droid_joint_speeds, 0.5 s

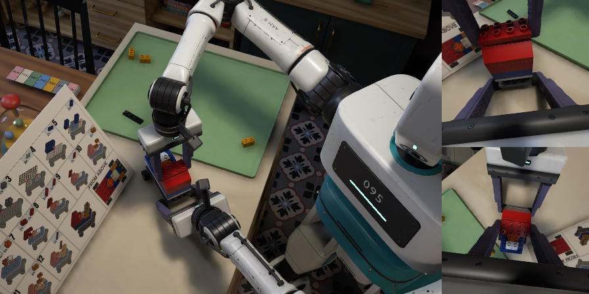R joints -45 108 48 118 -78 86 -48, 372 -351 127, -2 0 -100, 100 -2 -2, 63. L joints 75 -12 -102 72 85 -28 -8, 372 -330 20, -1 -76 -65, -100 1 0, 89. Torso joints 352. Base. Camera 658 230 1110, -34 -48 -81, -85 52 5

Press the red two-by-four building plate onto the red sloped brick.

[0.02, -0.01, 0.01, 0.00, 0.01, 0.01, 0.00, 0.39, 0.00, 0.00, 0.00, 0.00, 0.00, 0.00, 0.00, 0.38, 0.000, 0.000, 0.000, 0.000]
